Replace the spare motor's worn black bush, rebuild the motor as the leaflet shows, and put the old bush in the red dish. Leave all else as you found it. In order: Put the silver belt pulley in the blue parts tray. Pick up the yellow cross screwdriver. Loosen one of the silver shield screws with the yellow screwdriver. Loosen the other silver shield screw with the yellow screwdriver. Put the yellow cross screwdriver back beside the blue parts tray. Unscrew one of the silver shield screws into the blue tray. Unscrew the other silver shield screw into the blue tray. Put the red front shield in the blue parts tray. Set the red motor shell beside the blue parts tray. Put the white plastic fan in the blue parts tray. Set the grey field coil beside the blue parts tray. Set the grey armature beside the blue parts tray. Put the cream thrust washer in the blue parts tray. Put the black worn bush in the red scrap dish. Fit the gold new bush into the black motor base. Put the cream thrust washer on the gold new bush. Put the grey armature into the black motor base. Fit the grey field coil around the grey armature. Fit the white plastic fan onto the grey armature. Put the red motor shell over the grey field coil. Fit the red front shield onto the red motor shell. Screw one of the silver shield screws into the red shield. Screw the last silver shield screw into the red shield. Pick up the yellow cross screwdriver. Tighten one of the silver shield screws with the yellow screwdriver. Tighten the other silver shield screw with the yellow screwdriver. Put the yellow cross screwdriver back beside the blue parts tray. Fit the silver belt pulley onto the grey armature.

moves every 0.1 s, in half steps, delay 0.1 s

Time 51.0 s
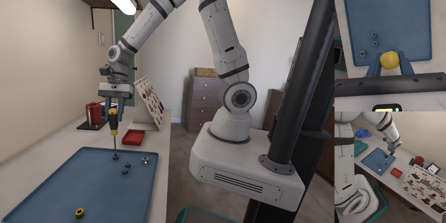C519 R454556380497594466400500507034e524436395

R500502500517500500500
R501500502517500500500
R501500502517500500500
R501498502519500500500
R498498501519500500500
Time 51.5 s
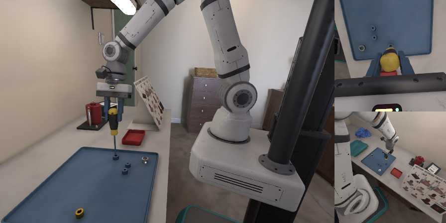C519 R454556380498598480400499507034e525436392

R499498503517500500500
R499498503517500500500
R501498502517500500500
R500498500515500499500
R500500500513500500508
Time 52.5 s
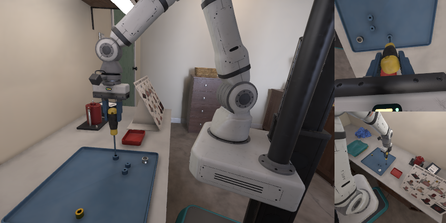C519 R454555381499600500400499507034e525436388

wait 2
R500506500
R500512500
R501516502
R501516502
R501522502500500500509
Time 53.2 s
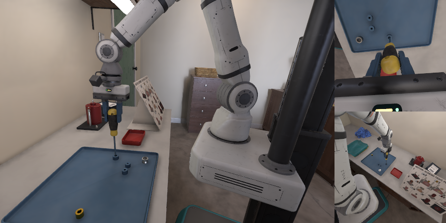C519 R454557381499600500400499507034e524436388

R498524501
R500528500
R500530500
R502520499499500498500
R502516499
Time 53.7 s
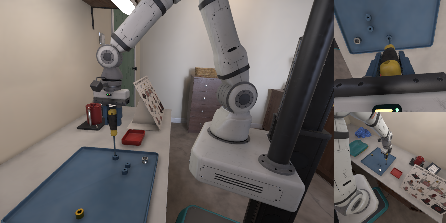C519 R454561381498600500400499507034e521438388

R500512500
hold
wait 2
R500502500500500500490
hold
hold
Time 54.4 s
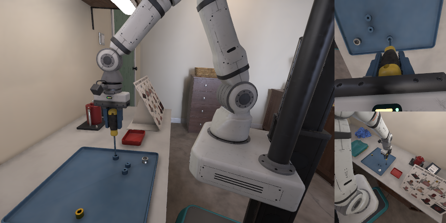C519 R454563381499600499400499507034e520438388

hold
hold
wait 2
R500492500
R500484500
R500474500
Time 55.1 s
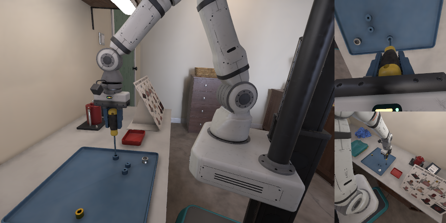C519 R454561381499600499400499507033e521438388

R500472500
R498472501
R498474501
R500470500
R502468499
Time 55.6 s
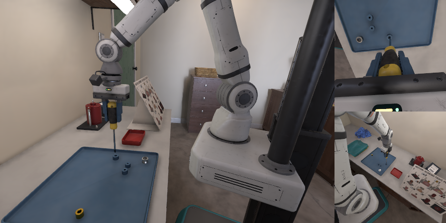C519 R454555381499600499400499507033e525436388

R502472499
R500482500
R500492500
R500496500
hold
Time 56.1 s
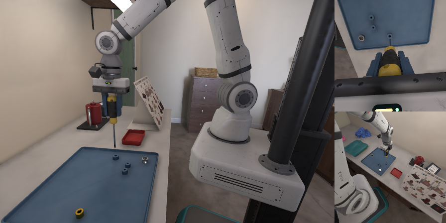C519 R454550381499600499400499507033e528435388

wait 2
R501500502 B500500501
R503500503 B501500503
R504500505500502500500 B503500508
R506498506 B504500514
R508498506500502500500 B505500520
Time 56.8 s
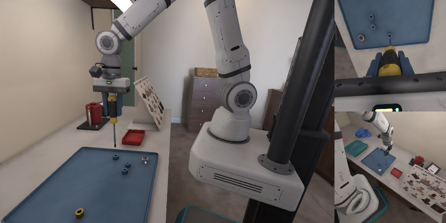C519 R454550381499600499400499507033e528434389

R513498506502502499500 B506500525
R513500508502504499500 B507501528
R511502513500506500500 B507501531
R514498519500506500500 B508501533
R513500523500506500500 B508502534
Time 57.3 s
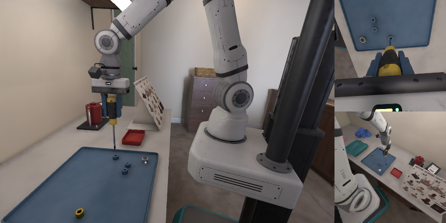C519 R455550378499600500400499504033e527433388

R509500525500506500500 B508502533
R509500527500508500500 B507502531
R507498529500508500500 B506503527
R506500527500508500500 B505503524
R504500528500508500500 B503503518
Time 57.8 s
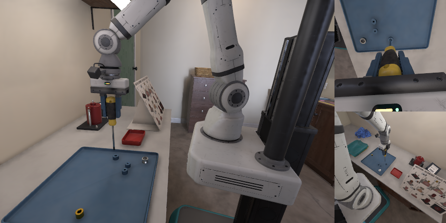C519 R454550377499600500400499503033e526432388

R503498526500506500500 B502504514
R500498520500506500500
R499500516
R498500514500504500500
R500498510
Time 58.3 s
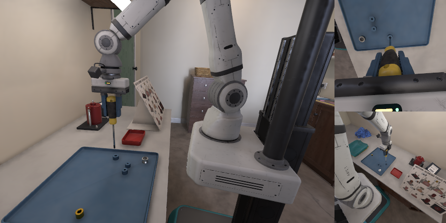C519 R454550380499600500400499506033e526432389

R499498506
hold
R500500502
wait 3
R493498509500502500500 B500500500
R485496519500504500500
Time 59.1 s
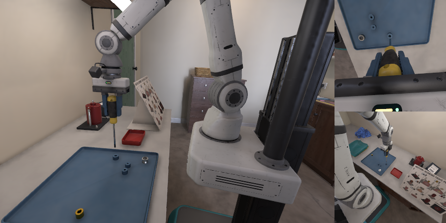C519 R454550381499600500400499506033e525432390

R473492531500506500500
R465490543500508500500
R455488555500510500500
R447488566500512500500
R439488571500514500500
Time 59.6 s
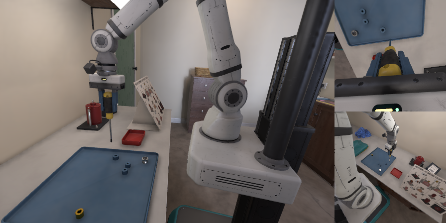C519 R445548391500600499401500513033e519435393

R435488572502514500500
R435486572502514502500
R437482572502514502500
R439478571500514502500
R441478571500514500500
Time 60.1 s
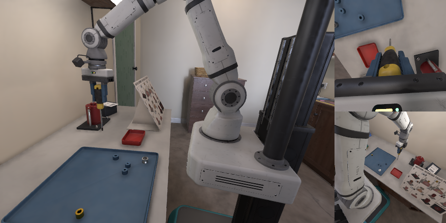C519 R429544410499600500403499525033e509440400

R442474573500516500500
R442470573500518500500
R443464571500520500500
R444464564500520500500
R447464560502520502500
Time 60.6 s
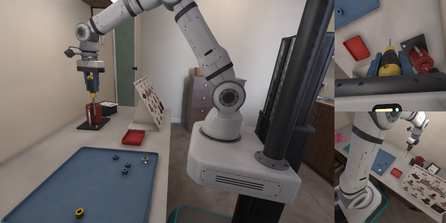C519 R414537428500600499408500540033e498447408

R453468557502518502500
R458474550500514500500
R463484545500512500500
R466494540500512500500
R470498538500510502500
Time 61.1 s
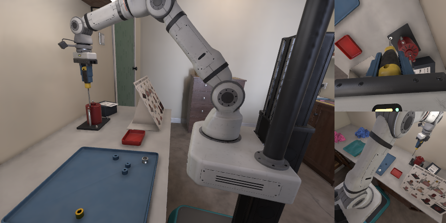C519 R403531441500600500415500552033e490456414

R474502535500508502500
R479504532500506500500
R484502525500506500500
R489502518
R493500509
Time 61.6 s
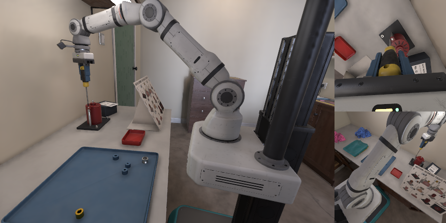C519 R398532449499600500418500558033e485462418

R499500504
hold
hold
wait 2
R502500500
R504502499502502500500
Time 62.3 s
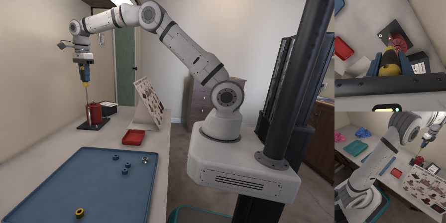C519 R397532450499600500418499558033e484463419

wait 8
R500498500
hold
R500496500
hold
hold
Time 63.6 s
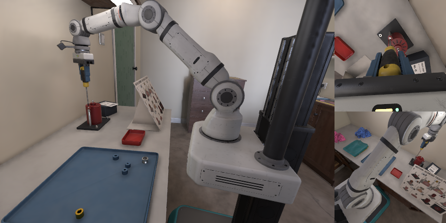C519 R397532450499600501419499558033e485463418

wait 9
R500502500
hold
R500504500
hold
R502504500
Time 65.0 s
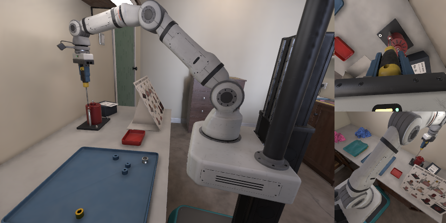C519 R397532450499600501419499558033e484463419

hold
R502502500
R500502500
R500504500
R500504500
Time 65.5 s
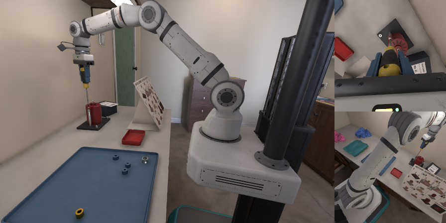C519 R397534450499600501419499558033e484463419

hold
R502502498
R500504500
R500504500
hold
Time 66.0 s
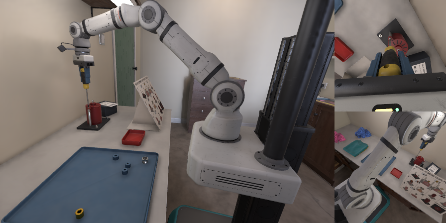C519 R397534449499600501419499558033e484463419

R500500500
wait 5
R500502500
hold
hold
R500504500
hold
hold
R500504502
hold
hold
R500502500
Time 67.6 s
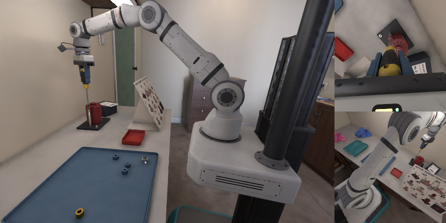C519 R398534449499600500419499558033e484463419

hold
R500504498
hold
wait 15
R498504500
hold
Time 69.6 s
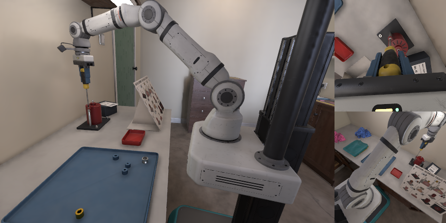C519 R397534449499600501419499558033e484463418

R498504502
hold
hold
R500502500
hold
R500504500
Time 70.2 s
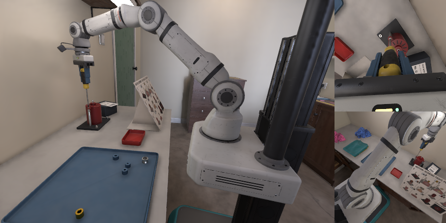C519 R397534449500600500419499558033e484463419

hold
R500504500
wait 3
R500498500
R500496500
R500494500
R500494502498500500500
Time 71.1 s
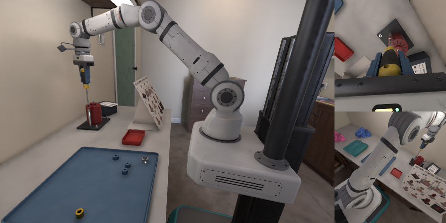C519 R397534449499600501419499558033e484463418

R500494502
hold
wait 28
R500498500
R500496500
R500494500
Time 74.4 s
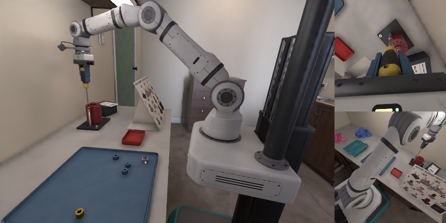C519 R397533450499600500419500558033e484463419

R502492500
hold
R500496500
hold
hold
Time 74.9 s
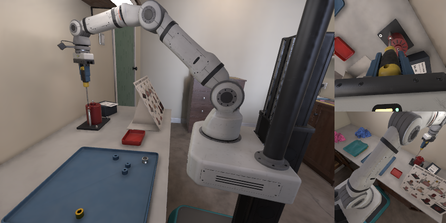C519 R397532450499600500419500558033e484463419

R502498500500520500500
R502498500500554500500
R500498502500580500500
R500498500500588500500
R500500500500590500500
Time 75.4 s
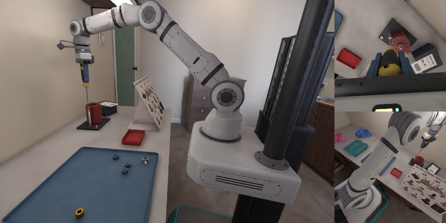C519 R398532450499600500448500585033e485463419

R502498500500592500500
R502498500500592500500
R502498500500590500500
R500500500500590500500
R500500500500592500500
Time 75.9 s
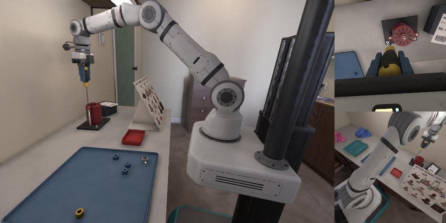C519 R398532449500600501524499597033e485463419

R500500500500592500500
R502498500500590500500
R500498500500590500500
R500498500500592500500
R500500500500592500500
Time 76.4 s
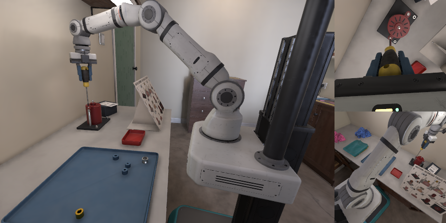C519 R398532448500600501587499550033e485463419

R500498500500590500500
R502498500500590500500
R500498500500592500500
R500498500500592500500
R500500500500592500500
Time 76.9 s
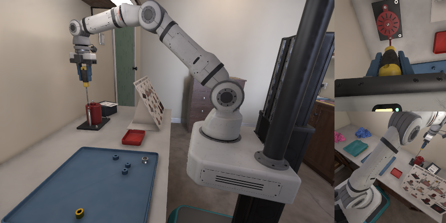C519 R397532448501600500596499472033e484463419

R500500500500572500500
R502498500500538500500
hold
hold
R500500500
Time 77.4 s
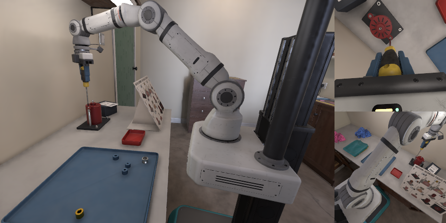C519 R397532448501600500577499436033e484463419

hold
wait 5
R502498502
hold
hold
hold
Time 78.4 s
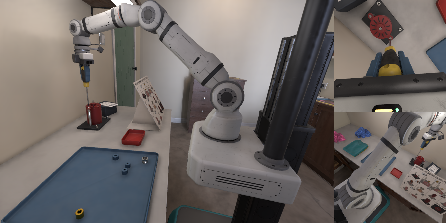C519 R397532449501600500577499436033e484463419

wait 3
R500500500
R500502500
R500504500
R502506500
R502506500
R500504500
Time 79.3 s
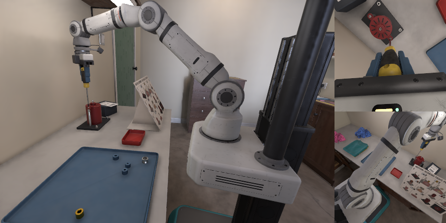C519 R397533449501600500577499436033e484463419

R500504500
R500506500
R500506498
R500506500
hold
hold
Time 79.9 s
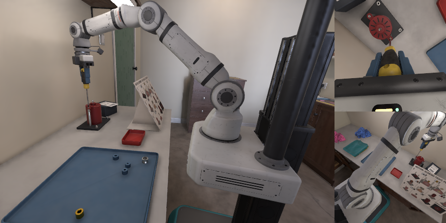C519 R397534448501600500577499436033e484463419

R500500500
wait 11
R500502500
hold
R500504500500496500500
R500504500500490500500
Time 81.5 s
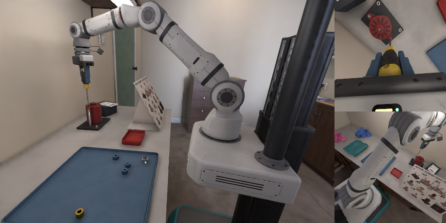C519 R397534448501600500577499436033e484463419

R500504500500484500500
R500504500500482500500
R500504500500482500500
R500504500500484500500
R500504500500484500500
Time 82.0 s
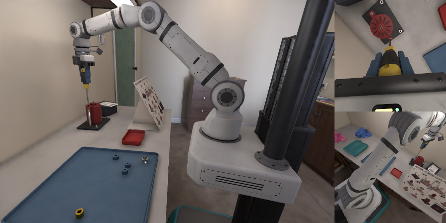C519 R397534448501600500585499448033e484463419

R500502500500482500500
R500504500500482500500
R500504500500482500500
R500502500500482500500
R500502500500482500500
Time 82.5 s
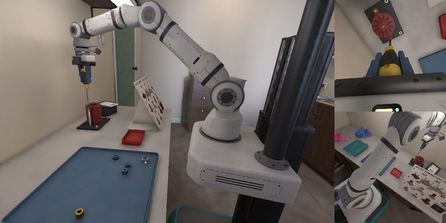C519 R397534448501600500592499461033e484463419

R500502500500484500500
R500502500500484500500
R500504500500482500500
R500504500500482500500
R500500500500506500500
